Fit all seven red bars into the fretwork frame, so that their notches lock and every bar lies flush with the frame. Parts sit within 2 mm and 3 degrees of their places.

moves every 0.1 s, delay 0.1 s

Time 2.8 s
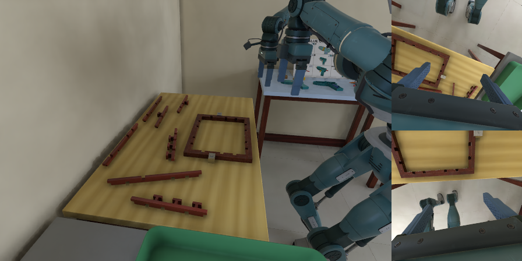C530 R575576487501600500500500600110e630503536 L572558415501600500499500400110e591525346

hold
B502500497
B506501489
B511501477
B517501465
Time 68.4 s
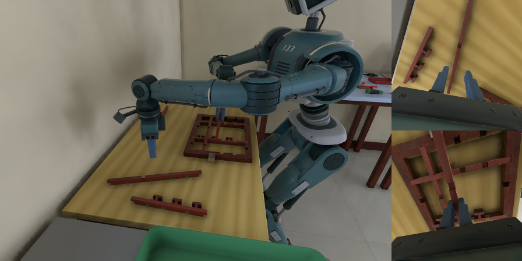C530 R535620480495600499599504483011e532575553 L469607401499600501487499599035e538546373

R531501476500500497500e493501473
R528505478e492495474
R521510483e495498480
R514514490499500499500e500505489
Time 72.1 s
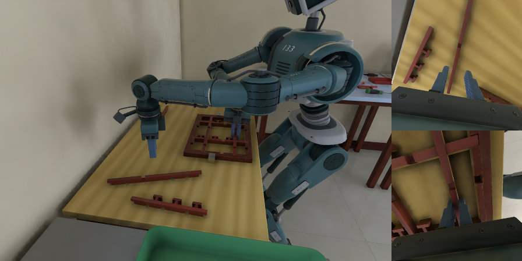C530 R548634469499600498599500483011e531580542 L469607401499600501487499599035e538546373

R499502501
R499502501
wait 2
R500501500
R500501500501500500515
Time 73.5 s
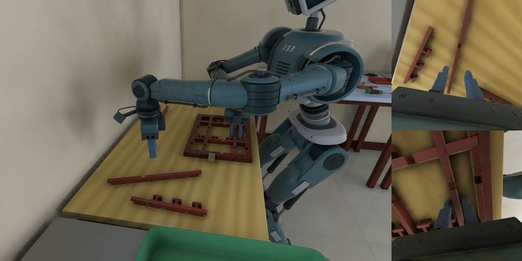C530 R548632470499600499599500483025e531579542 L469607401499600501487499599035e538546373

R495472501
R487473506
R478477512
R468486516501499499500
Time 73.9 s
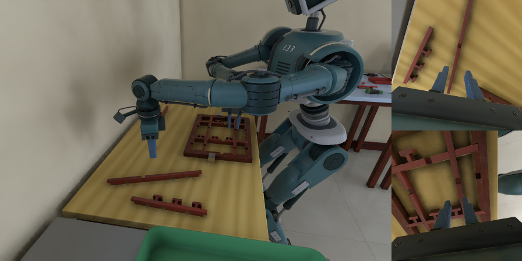C530 R541620473499600499599500483025e529573545 L469607401499600501487499599035e538546373

R461494518
R458499519
R457501519500500500503
R457502520
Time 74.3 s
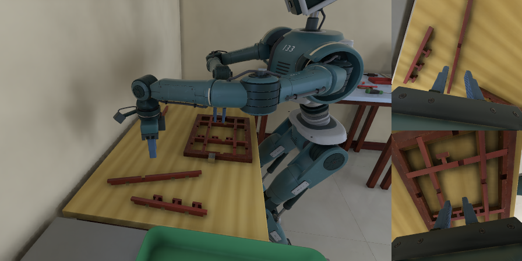C530 R524620481501600499599499484028e530569554 L469607401499600501487499599035e538546373

R458502521500499501500
R458500520
R457498519
R456499519
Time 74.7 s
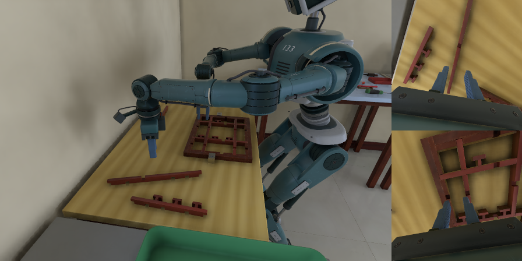C530 R508620489500600499599500485028e531566559 L469607401499600501487499599035e538546373

R456501519501499500500
R456502519
R455502518
R454501519
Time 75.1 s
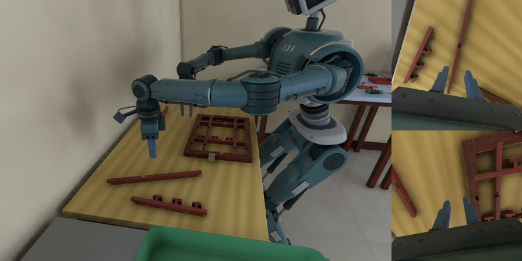C530 R489620497501600500599499486028e530564558 L469607401499600501487499599035e538546373

R454500519
R455501519500499501500
R457504520
R462508518
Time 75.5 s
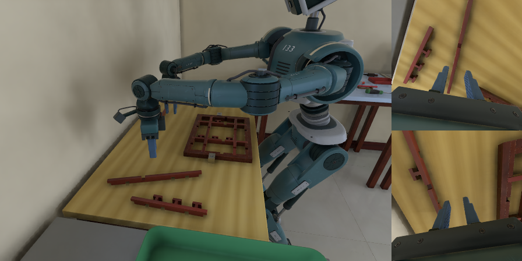C530 R470621506501600500599499487028e528562551 L469607401499600501487499599035e538546373

R467512514500500501503
R477518508
R486522503
R493522500
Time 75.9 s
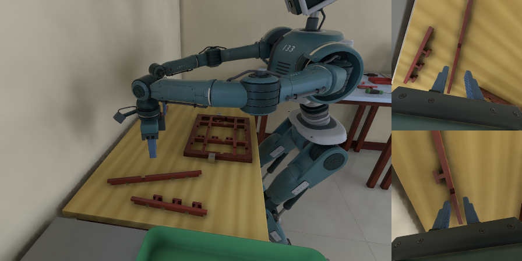C530 R460628510501600500599499487028e526564542 L469607401499600501487499599035e538546373

R497519500
R500515500
R500511500
R500506500
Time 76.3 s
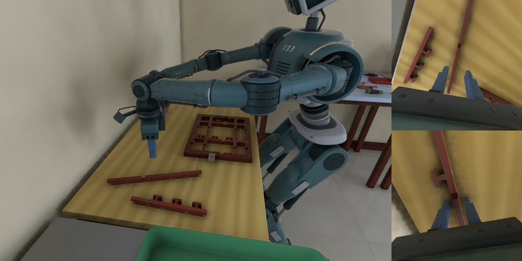C530 R459635510500600500599500487031e526567539 L469607401499600501487499599035e538546373

hold
hold
hold
R500500500500500500469
hold
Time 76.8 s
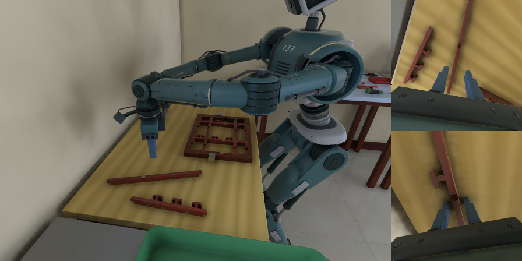C530 R459635510500600500599500487026e526567539 L469607401499600501487499599035e538546373

hold
hold
hold
hold
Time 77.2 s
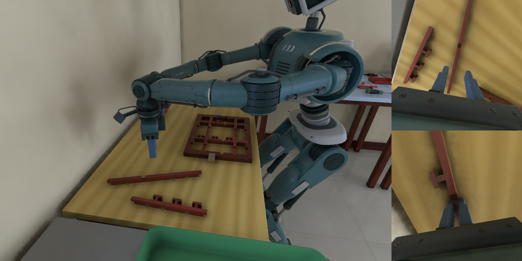C530 R459635510500600500599500487011e526567539 L469607401499600501487499599035e538546373

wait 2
R500494499
R500487499
R501478499500499500500
R503474498
R508474493500496500500
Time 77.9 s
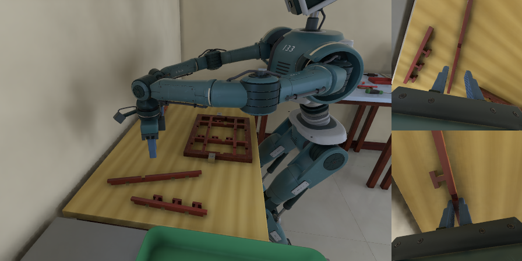C530 R460627509500600500599500488011e526563542 L469607401499600501487499599035e538546373

R515480488501492500500
R522488483500488500500
R527496480500485499500
R530500478500483499500
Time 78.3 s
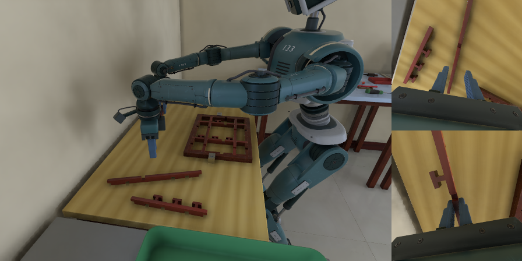C530 R466621504499600500600501501011e527562548 L469607401499600501487499599035e538546373

R531501476500482499500
R531500475499482500500
R530499474499483500500
R531499473500483500500
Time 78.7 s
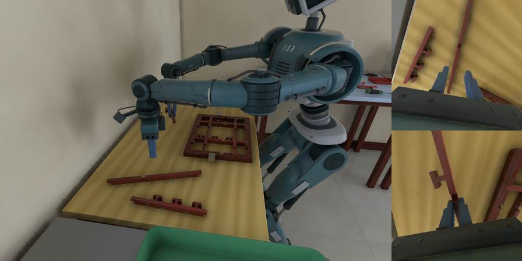C530 R479621494499600500596501527011e528563550 L469607401499600501487499599035e538546373

R532500473500482499500
R533499474500482499500
R533498474500482500500
R532499473500483500500
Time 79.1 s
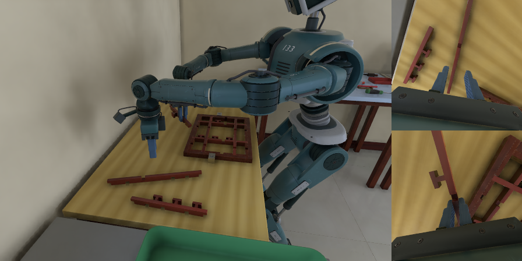C530 R492621482500600500586500551011e527564548 L469607401499600501487499599035e538546373

R531501472500483500500
R530502473500482500500
R530501473499482500500
R530500474499482499500
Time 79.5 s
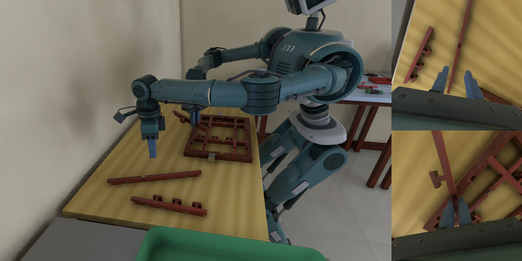C530 R505621471499600500570501571011e526564541 L469607401499600501487499599035e538546373

R531500474500483500500
R531500473500483500500
R530499473500482500500
R530498474500482500500
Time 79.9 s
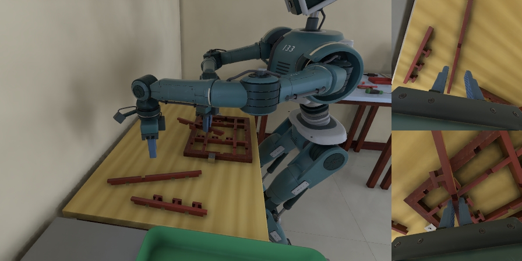C530 R518621459500600499550501587011e525565532 L469607401499600501487499599035e538546373

R530498474500483500500
R529500476500484500500
R527503478500485500500
R521509483499488500500
